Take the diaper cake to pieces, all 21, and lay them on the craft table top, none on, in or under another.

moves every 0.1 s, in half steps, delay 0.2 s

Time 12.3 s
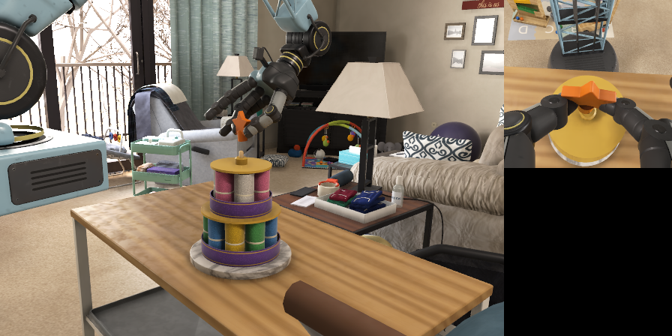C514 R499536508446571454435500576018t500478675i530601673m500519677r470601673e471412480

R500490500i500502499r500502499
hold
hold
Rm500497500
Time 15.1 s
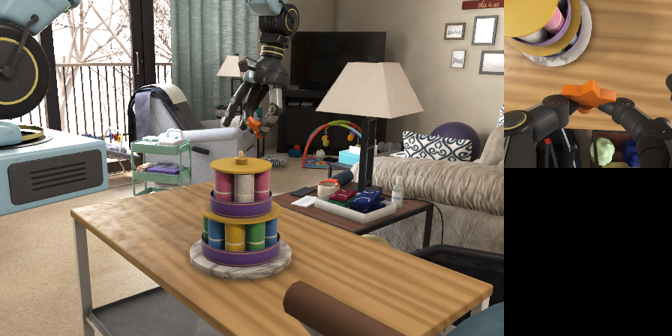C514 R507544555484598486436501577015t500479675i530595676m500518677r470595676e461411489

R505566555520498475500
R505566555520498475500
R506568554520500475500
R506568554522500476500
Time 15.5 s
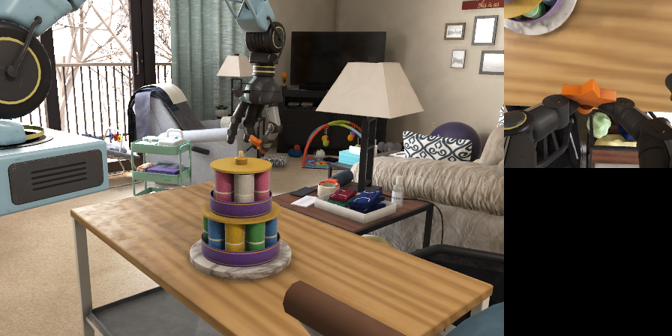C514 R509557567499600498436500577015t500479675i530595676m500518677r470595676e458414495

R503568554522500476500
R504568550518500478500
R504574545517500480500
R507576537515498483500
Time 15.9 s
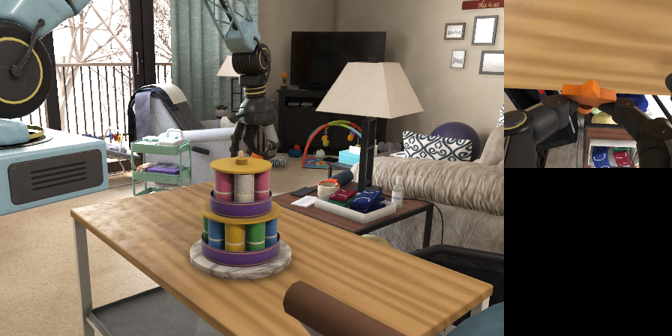C514 R510570578514598512436500577015t500479675i530595676m500518677r470595676e455419504

R507580525509498487500
R505584514506500492500
R501586506504500495500
R501576498
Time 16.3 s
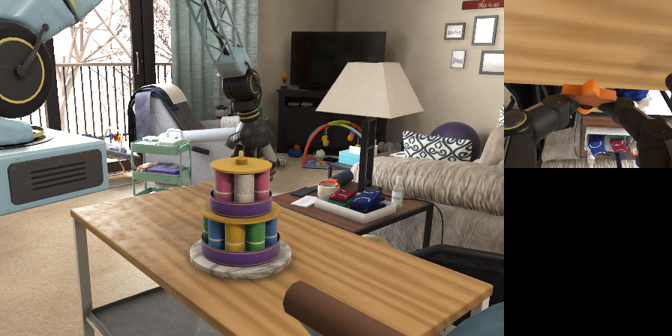C514 R512583586523595520435500576015t500479675i530595676m500518677r470595676e452429514

R498562496
R498542496
R498528499t500504499m500493498
Rt500502499i500503499m500496499r500503499
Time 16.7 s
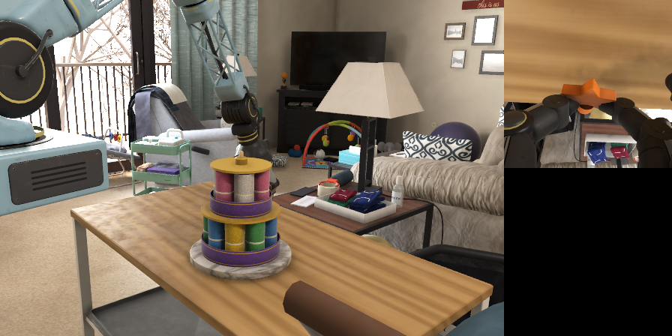C514 R512600587526594521436500576015t500479675i530595676m500518677r470595676e453439522

Ri500507497r500507497
Ri500508496r500508496
Ri500507496r500507496
hold
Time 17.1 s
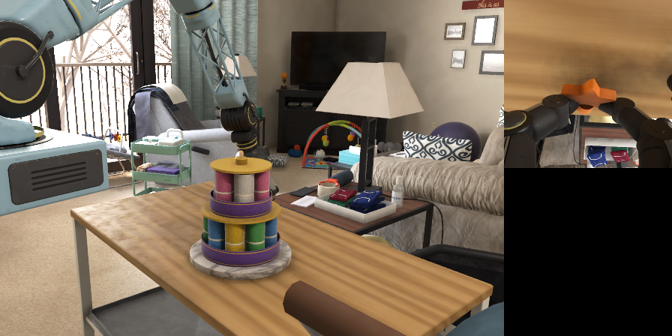C514 R512604587526594522435500576016t500479676i530598675m500518678r470598675e454442523

R500502500i500504498r500504498
R501506498
R500508500
R500508500
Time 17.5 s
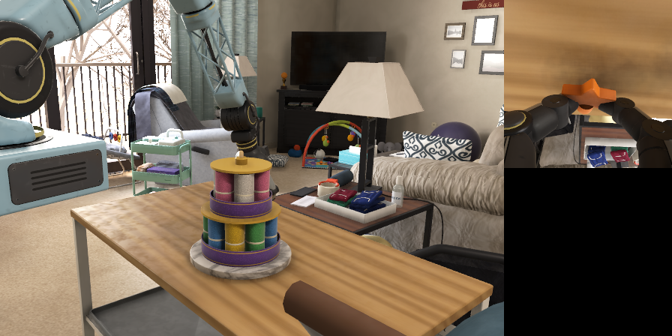C514 R512604587526594522435500576016t500478675i530605671m500518678r470605671e454442523

R500508500
R500510500
R502510501
R500508500
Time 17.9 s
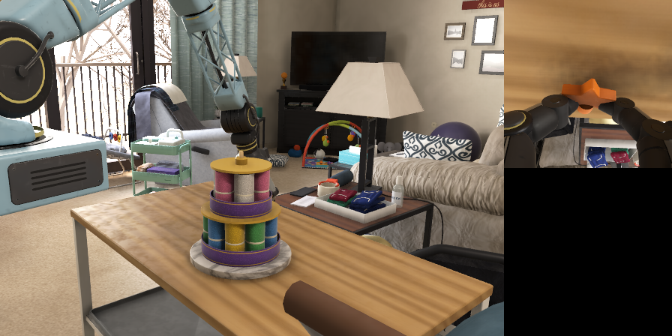C514 R512606587526594522435500576016t500478675i530607670m500518678r470607670e454443524

R501506498
R500506500
R500504500
hold
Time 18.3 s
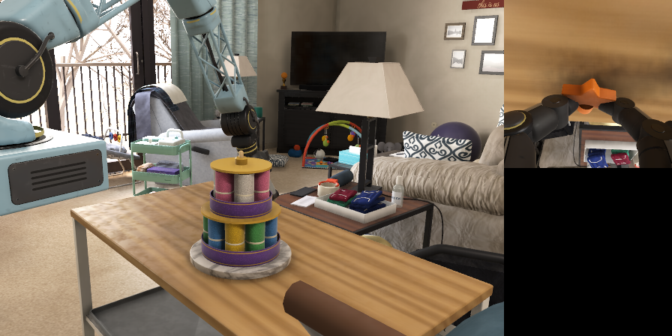C514 R512607587526594522435500576016t500478675i530607670m500518678r470607670e454445524

hold
R500500500
hold
Rt500502500m500497499
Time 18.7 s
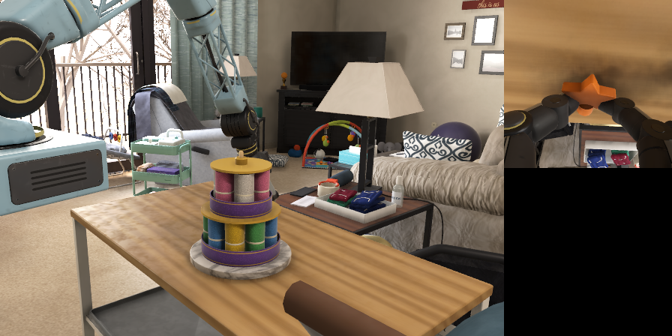C514 R512608587526594522435500576016t500479675i530607670m500518678r470607670e454445525

Rt500501500m500499500
Rt500499500m500501500
hold
Rt500499500m500501500
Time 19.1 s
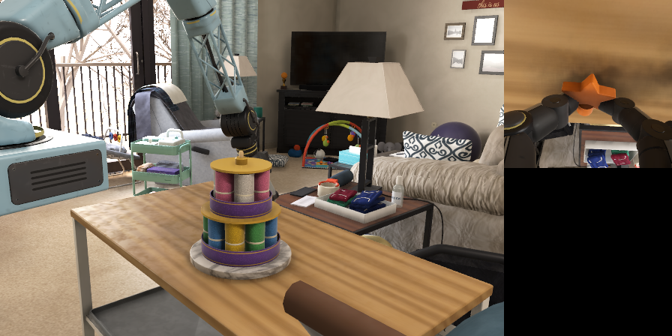C514 R512608587526594522435500576016t500478676i530607670m500518678r470607670e454445525

Rt500499500m500501500
Rt500497500m500503500
Rt500493500i500507496m500508500r500507496
Rt500490500i500512492m500511500r500512492
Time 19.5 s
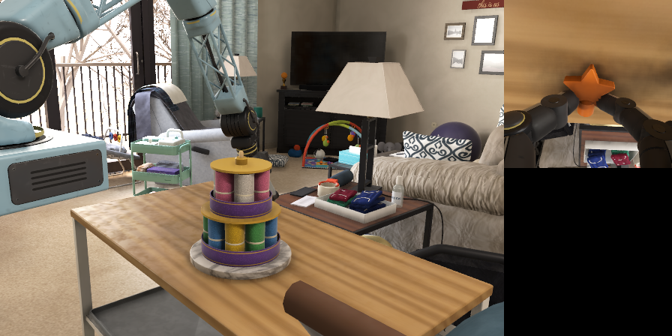C514 R512608587526594522435500576019t500477676i530607670m500520678r470607670e454445525

Rt500488500i500512491m500512500r500512491
Rt500487500m500512500
Rt500487500i500505496m500512500r500505496
Rt500487500i500505496m500512500r500505496
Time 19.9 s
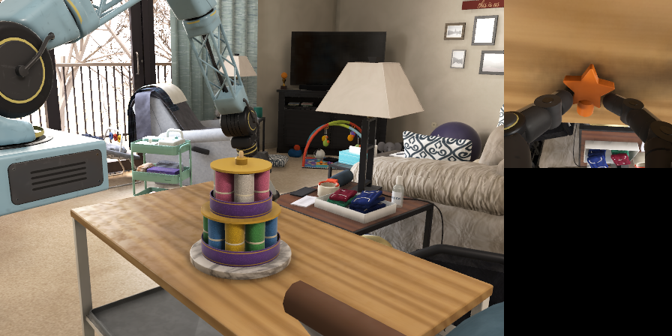C514 R512608587526594522435500576034t500470676i530616665m500528678r470616665e454445525

Rt500491500
Ri500505496r500505496
hold
hold
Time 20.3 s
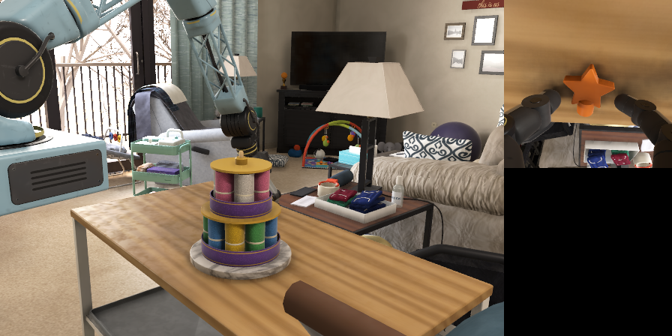C514 R512608587526594522435500576065t500454676i530622660m500543678r470622660e454445525

Ri500502498m500501500r500502498
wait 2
R498488499i500503497r500503497
R498472496
R496452495
R495444494
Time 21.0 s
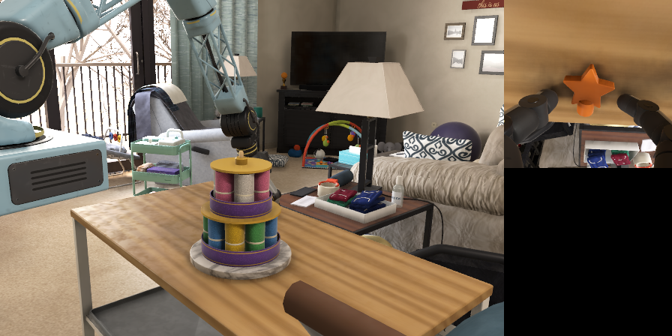C514 R512608587526594522435500576069t500452676i530622659m500545678r470622659e454445524

R495440494
R493446493
R496458495
R497474498
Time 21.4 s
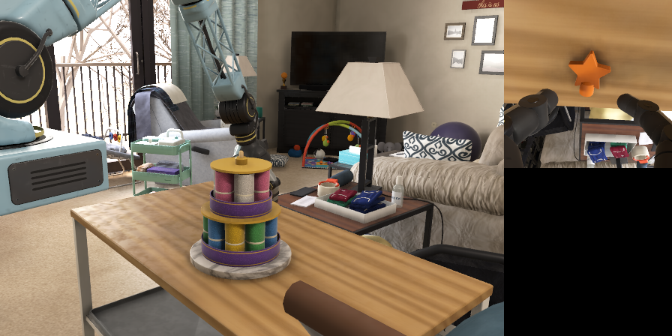C514 R511597586526594522435500576069t500452676i530622659m500545678r470622659e452436520

R498488499
hold
hold
hold
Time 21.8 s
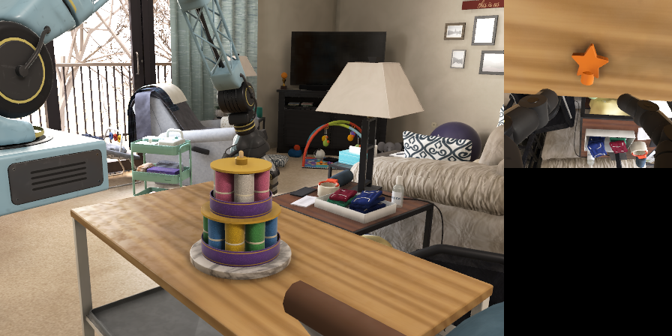C514 R510591585526594522435500576069t500452676i530622659m500545678r470622659e451432517

R501486498t500502500i500502498m500498500r500502498
R501472496499500502500t500505500m500495500
R500454493498500503500
R500444490496500505500t500505500i500503497m500495500r500503497e498462469
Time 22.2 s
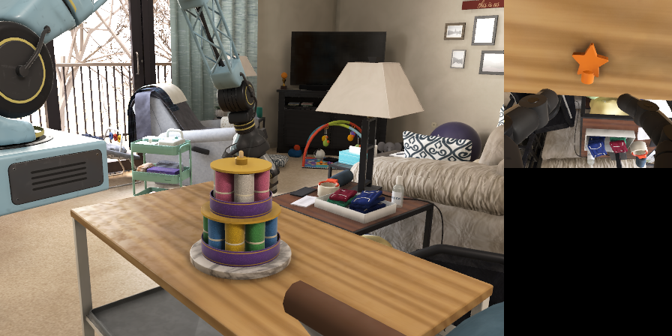C514 R510589585526594522435500576068t500453676i530622660m500545678r470622660e451431517

R499424487496500505500t500502500i500503497r500503497
R496410482495500506500t500505499i500501499m500492499r500501499
R494402478494500508500t500501500i500504497m500499500r500504496
R492404474493500507500t500504499i500503497m500496499r500503497
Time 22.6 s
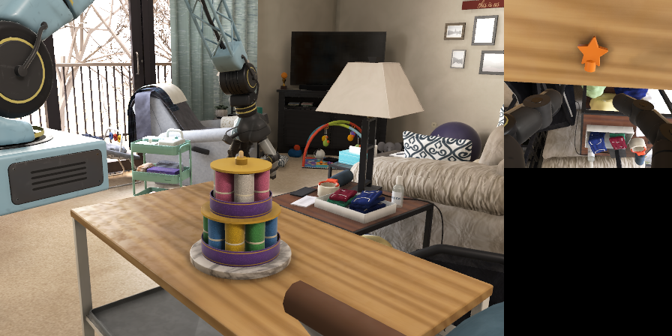C514 R510577583524595520435500576059t500457676i530621660m500539678r470621661e450424511

R490408466491502509500t500500501i500504496m500502500r500505496
R490412456491502509500r500503497
R493416445493500510500
R494422436493500510500r500505496
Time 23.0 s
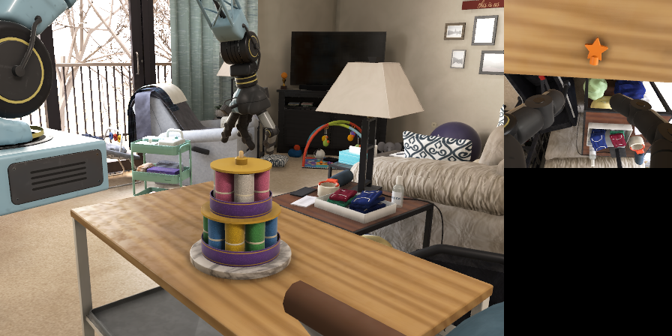C514 R508558577519597516436500576053t500460676i530624658m500536677r470621661e448412499

R492428430492500511500r500505496
R492432423490500510500t500500499
R491442417491500509500
R489450413491502509500e476462441
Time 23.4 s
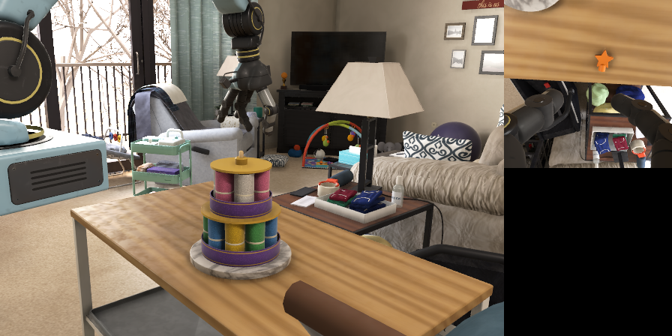C514 R506543564513599511435500576055t500459676i530625657m500538678r470623659e446401485

R487462409491502509500e477466444
R488470407491500509500e478470445
R489480403493500507500
R488488400494500508500
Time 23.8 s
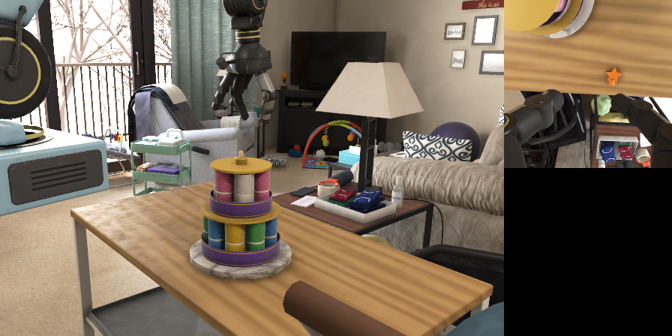C514 R504533547508599507436500576055t500459676i530625657m500538678r470624657e442393473

R485500401494500508500
R484506402494500505500
R485510408494500505500
R487510416
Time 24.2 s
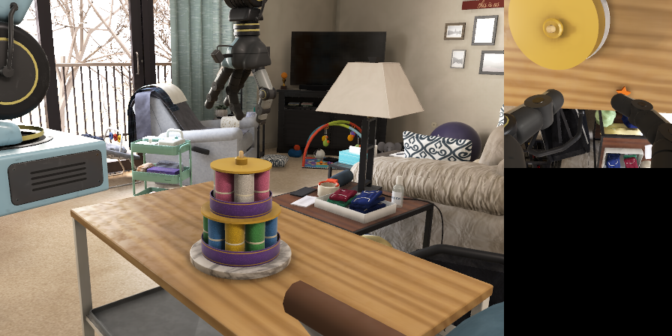C514 R501531527504600504435500576055t500459676i530625657m500538678r470625657e439388461

R489510430496502505500
R491508444495502504500
R494504461496500502500
R494504474
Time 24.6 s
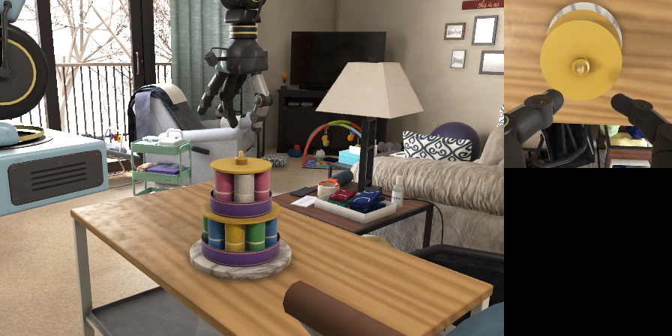C514 R498533511501600501436500577055t500459676i530625657m500538678r470625657e436385454

R498502486
hold
hold
hold
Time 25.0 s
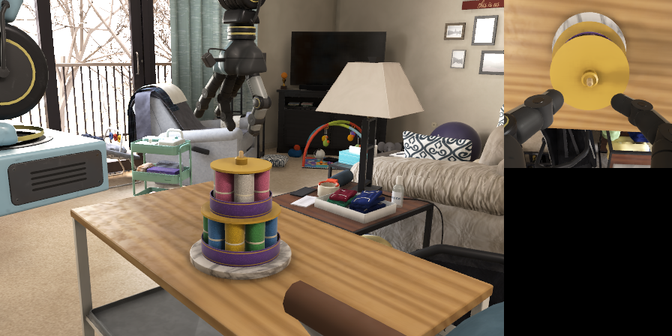C514 R497534507501600500435500576055t500459676i530625657m500538678r470625657e435384452

R500512500t500503500m500497500
R499528502t500505500m500496500
R497546500
R498554499t500502500i500499501
R498556499t500504499i500495504m500493499r500497502
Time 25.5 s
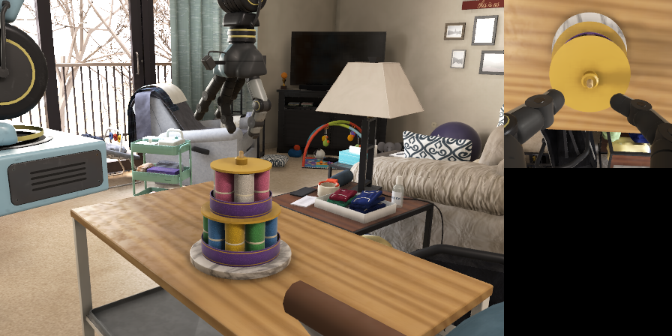C514 R497536507500600500435500576051t500461676i530625657m500536678r470625657e436385453

R499550502t500500501i500501500m500500501r500500499
R499538502t500503500i500500501m500496500r500499501
R499524502t500500501i500503498m500503501r500502498
Rm500502500
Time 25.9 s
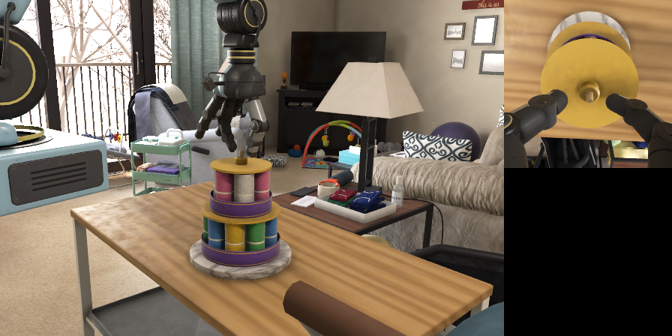C514 R497547507500600500436500576043t500464675i530622659m500531677r470622659e442388459

Rr500501499
Rm500501500
hold
hold
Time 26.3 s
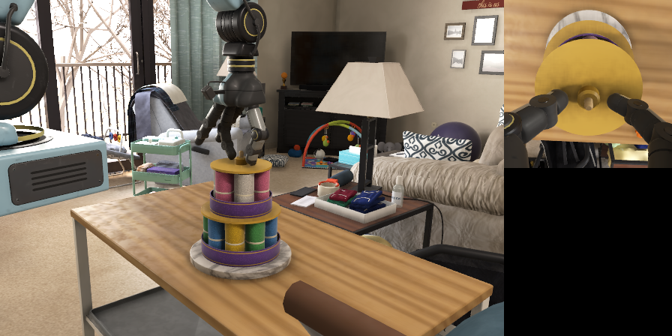C514 R497550507500600500435500576046t500464676i530625657m500533678r470624657e444389460

R500502500
R500504500
R499506502
hold
R499504502
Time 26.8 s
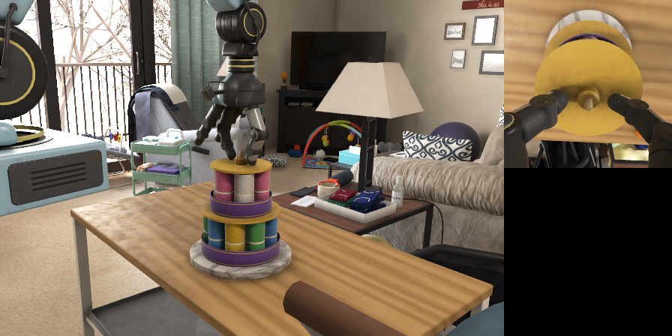C514 R497551507500600500435500576046t500464676i530625657m500533678r470625657e444389461

R500504500
R500506500
R500500500
hold
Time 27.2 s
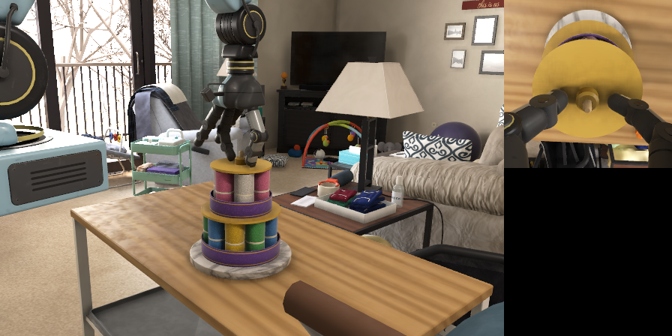C514 R497552507500600500435500576046t500464676i530625657m500534678r470625657e445390461

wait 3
Rt500500499
Rt500502499m500499500
Rt500505500m500496500
Rm500495500
Rt500504500
Rt500505500m500495500
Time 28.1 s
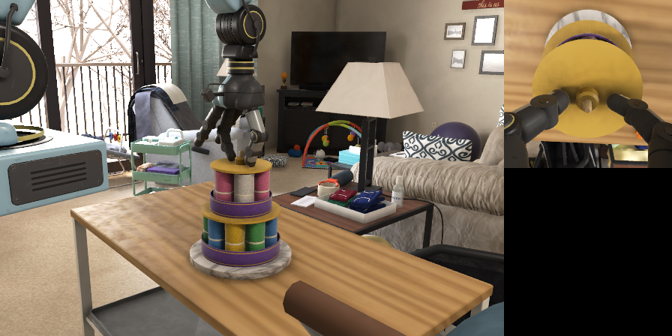C514 R497552507500600500435500576041t500467676i530625657m500532678r470625657e445390461

Rt500505500m500496500
Rt500505500m500495500
Rt500505500m500496500
Rt500505500m500496500
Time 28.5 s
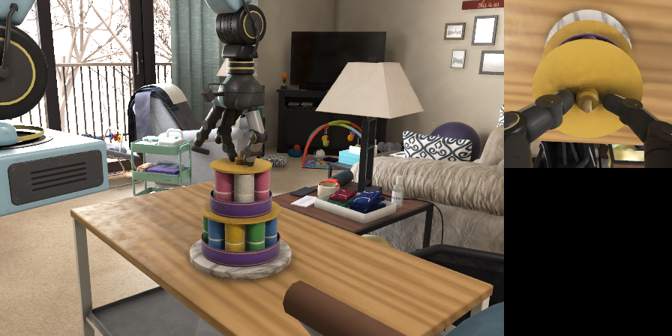C514 R497552507500600500435500576032t500471676i530625657m500527678r470625657e445390461

Rt500505500m500496500
Rt500501500m500499500
Rt500503498i500498501m500494498r500497503
Rt500506497i500494505m500490496r500493506
Rt500508497i500493506m500488496r500493506
Ri500492506r500492506
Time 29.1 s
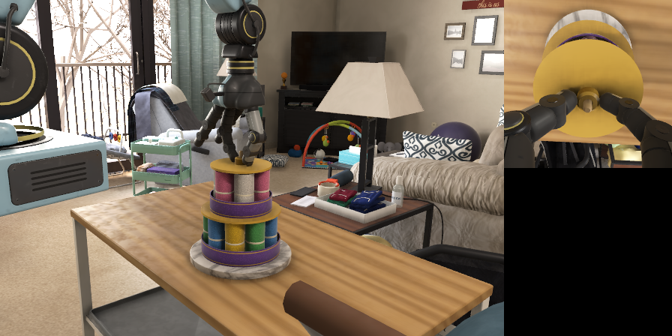C514 R497551507501600500435501576025t500475676i530624658m500523678r470624657e444390461

Rt500506498i500492506m500491497r500492506
Rt500504499i500492506m500495499r500492506
Rt500503499i500492505m500496499r500492505
Ri500493505r500493504
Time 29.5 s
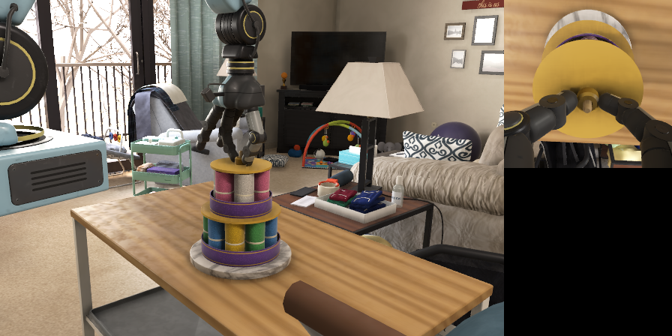C514 R497552507500600500435500576023t500476675i530615665m500522677r470615665e445390461

Ri500496502
Ri500498501
R500496500
R500492500
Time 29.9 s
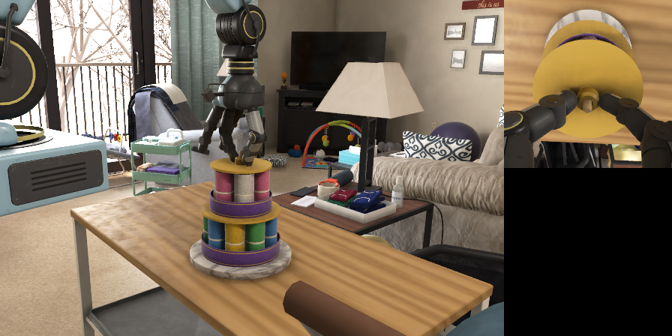C514 R497552507500600500435500576024t500475675i530606671m500522678r470606670e445390461

R500488500i500501499r500501500
R501486498
R500482500
R500480500
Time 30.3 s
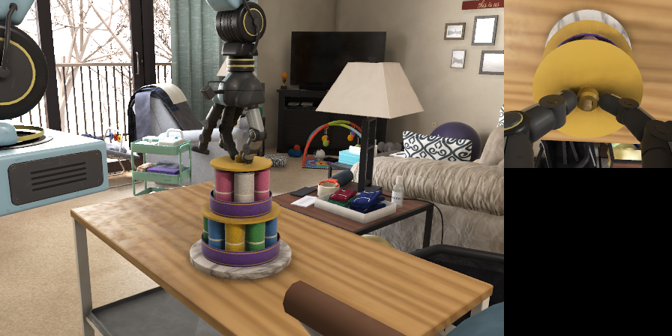C514 R497550507501600500435500576024t500475675i530606670m500522678r470607670e444389460

R500476500
R500476500
R500472500
R500472500
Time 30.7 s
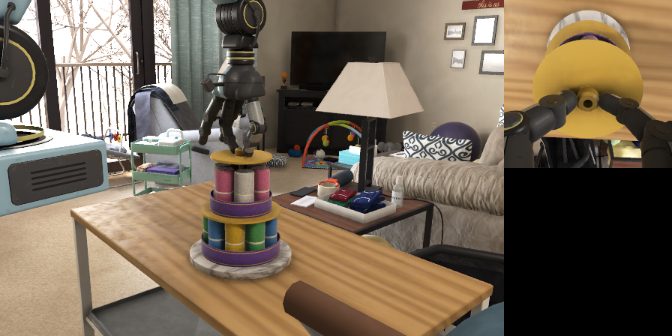C514 R497546507501600500435500576024t500475675i530607670m500522678r470607670e442388458

R502470501
R503472500
R502472501
R498480499499500502500
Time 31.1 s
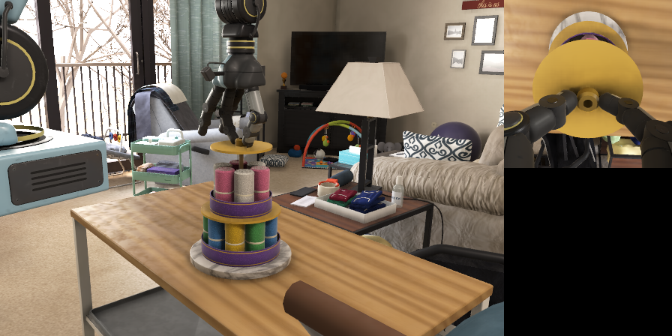C514 R497540507501600500435500576024t500475675i530607670m500522678r470607670e438386455

R499488502
hold
R500500500
hold
